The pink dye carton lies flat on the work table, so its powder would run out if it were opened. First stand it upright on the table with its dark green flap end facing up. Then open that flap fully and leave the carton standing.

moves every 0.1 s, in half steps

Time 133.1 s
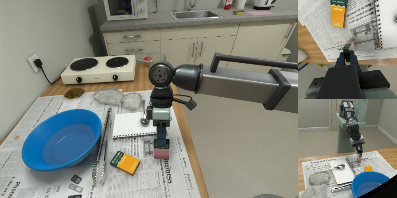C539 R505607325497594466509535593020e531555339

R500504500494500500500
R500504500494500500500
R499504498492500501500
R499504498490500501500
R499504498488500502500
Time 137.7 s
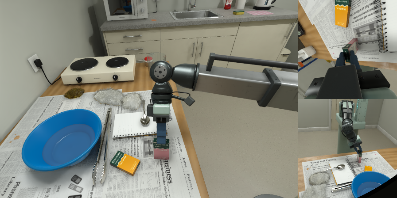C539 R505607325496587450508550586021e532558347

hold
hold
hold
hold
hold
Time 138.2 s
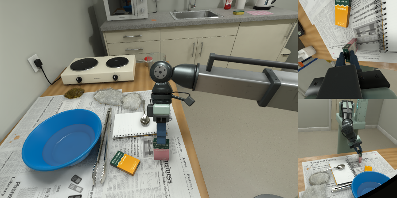C539 R505607325495587450508550586020e532558347

hold
hold
hold
R501504497502500499500
R501500497504500499500
R501500496506500498500
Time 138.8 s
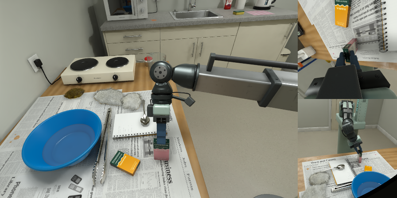C539 R505607325496587452508549587020e532558346

R500500494508500499500
R499500492510500499500
R499502492510500499500
R498502494
R499500496504500501500
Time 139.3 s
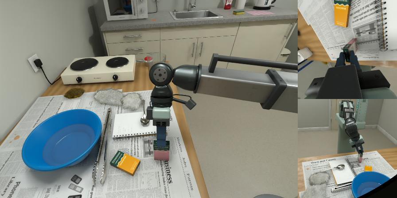C539 R505607323497591458509542590020e531556341

hold
hold
hold
hold
hold
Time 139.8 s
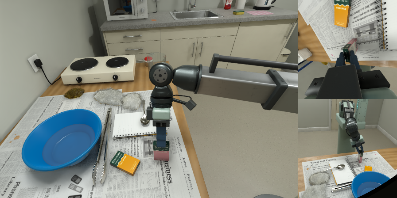C539 R505607323496591459509541591020e531556341

hold
hold
R500504500
R500506500
R500508500
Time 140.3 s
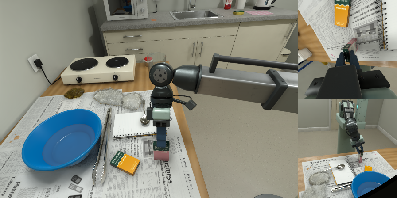C539 R505607323496591459508541591020e531556341

R500510500
R500510500497500499500
R500510500492500501500
R499508498485500501500
R499508498479500501500
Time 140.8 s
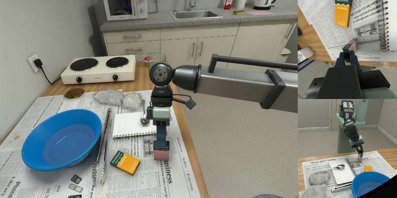C539 R505607323496589454508546588021e531557343

R501508497471500502508
R501508497467500503500
R500506500465500504508
R500504500465500504500
R500502500465500502500
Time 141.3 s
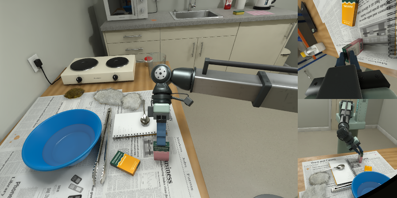C539 R505607323494572431507570572019e532566355

R501500502465500502500
R501498502465500504508
R501498502465500504500
R501498502469500502497
R501498502475500502500
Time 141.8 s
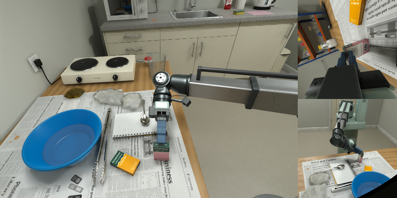C539 R505607323492548412505588547013e533578365

R501498502486500503497
hold
R500500500500500500497
hold
hold
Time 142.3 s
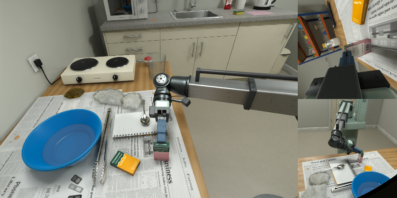C539 R505606324492542410504591542004e533580366

R499504498500500500538
hold
hold
hold
R500504500
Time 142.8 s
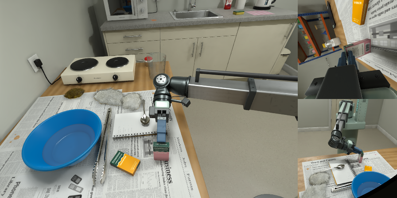C539 R505606323492541409504591541015e533581366

R500502500502500499500
hold
hold
hold
hold
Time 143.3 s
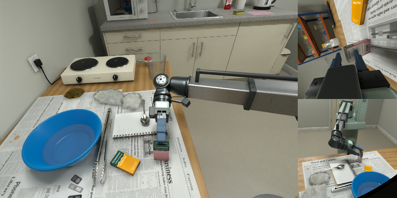C539 R505606323492542410504591542042e533580366

hold
hold
R500500500506500498500
R500498500512500498500
R501498497523500498500
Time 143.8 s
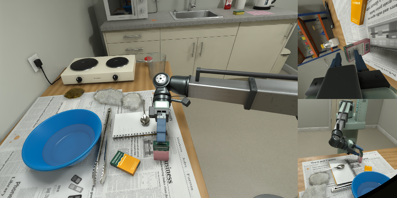C539 R505606323492546412505589546042e533578365

R501498497533500497500
R500498500537500496500
R500500500537500496500
R499500498537500498500
R499502498537500498500
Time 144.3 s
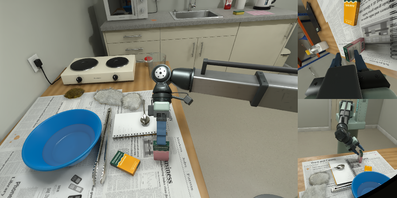C539 R505606323494572430507570571042e532565355

R499502498537498496500
R500504500537500496500
R500502500537500498500
R500500500535500496500
R499500498527500497500
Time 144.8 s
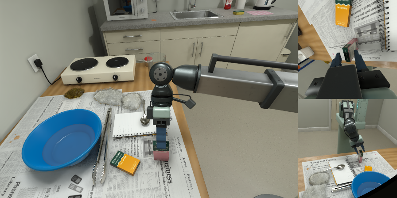C539 R505607323497590457508543590042e531556341

R500500500518500498500
R500500500510500499500
hold
hold
hold
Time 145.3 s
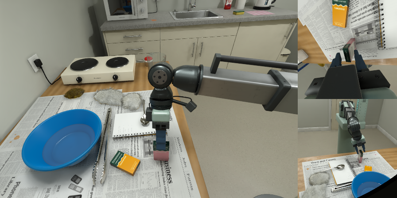C539 R505607323498594466509534594042e531555337

R500502500500500500497
hold
R500500500
hold
R500500500500500500497
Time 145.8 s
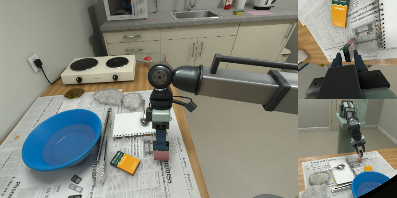C539 R505607323498594466509534594039e531555337

hold
R500500500500500500497
hold
R500500500500500500497
hold
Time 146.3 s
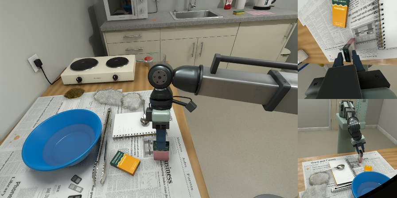C539 R505607323498594466509534594031e531555337

R500500500500500500497
hold
R500500500500500500497
hold
R500500500500500500497
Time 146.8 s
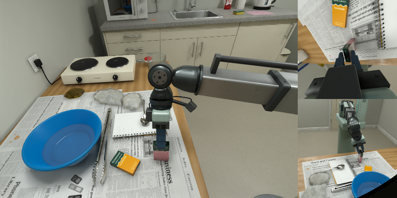C539 R505607323498594466509534594025e531555337

hold
R500500500500500500497
hold
R500500500500500500497
hold
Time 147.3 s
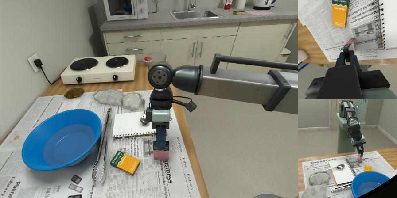C539 R505607323498594466509534594020e531555337

hold
hold
R500502500
R500504500
R500506500
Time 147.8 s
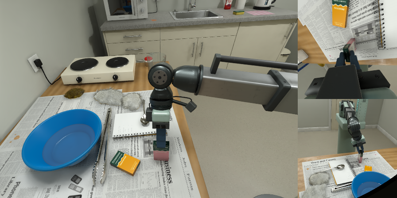C539 R505607323498594466509534594020e531555337

hold
R499508498498500501500
R499508498496500501500
R499506498492500501500
R501506497490500501500
